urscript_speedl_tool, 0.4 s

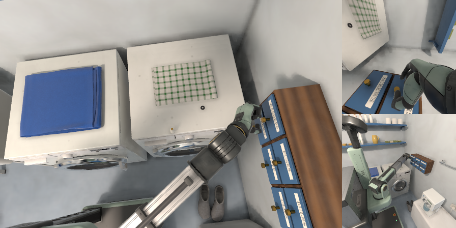R 266 726 213, 82 57 4, -5 0 100, 20, tips 16 23 107, 17 71 108, 6 43 75, -10 41 66. Camera 1034, -6 95 31, 100 6 0

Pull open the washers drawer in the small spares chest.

speedl(in_tool([-0.006, -0.001, 0.038, -0.07, -0.04, -0.06]), a=5)
rq_move(202)
set_thumb([0.000, 0.000, 0.000])
set_index([0.000, 0.000, 0.000])
set_middle([0.000, 0.000, 0.000])
set_ring([0.000, 0.000, 0.000])
